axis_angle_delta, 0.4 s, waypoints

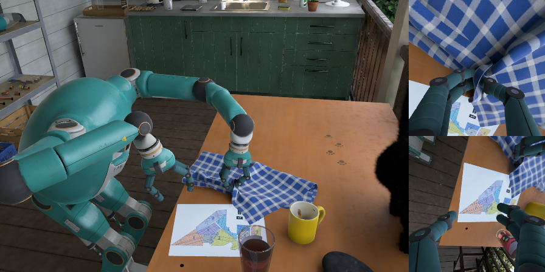R 440 -274 149, 27 15 -95, 87 39 31, 72, tips 0 -45 146, 12 44 147, -12 44 147. L 575 -65 23, -11 -6 -99, 92 37 -12, 0, tips 0 7 141, 12 -10 144, -12 -7 144. Camera 736 -1013 783, -22 83 -50, 97 24 -4

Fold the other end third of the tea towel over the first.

right position: 0.0 0.0 0.0; gripper: 7.2; thumb: 0.0 0.0 0.0; index: 0.0 0.0 0.0; middle: 0.0 0.0 0.0
left position: 0.2 0.1 -0.1; rotation: 0.21 -0.97 -0.07 0.5; thumb: 0.0 -2.0 -1.2; index: 0.0 1.8 -0.9; middle: 0.0 1.6 -0.8
